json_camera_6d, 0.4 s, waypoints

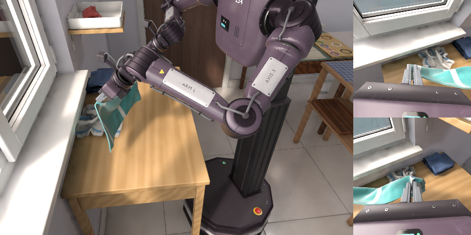R -166 -238 1096, -74 36 57, 27 -61 74, 4. L -255 -66 888, -67 40 62, 32 -60 73, 3. Base. Camera 1577, 0 -77 -64
{"right": {"position": [-0.166, -0.238, 1.096], "rotation": [-0.621, -0.701, -0.351, 0.272, -0.613, 0.742], "gripper": 0.004}, "left": {"position": [-0.255, -0.066, 0.888], "rotation": [-0.669, -0.690, -0.274, 0.317, -0.600, 0.735], "gripper": 0.003}, "base": [0.000, 0.000, 0.000]}

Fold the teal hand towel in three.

{"right": {"position": [-0.191, -0.227, 1.122], "rotation": [-0.633, -0.705, -0.321, 0.304, -0.607, 0.734], "gripper": 0.001}, "left": {"position": [-0.282, -0.048, 0.902], "rotation": [-0.669, -0.691, -0.274, 0.318, -0.600, 0.734], "gripper": 0.000}, "base": [0.000, 0.000, 0.000]}
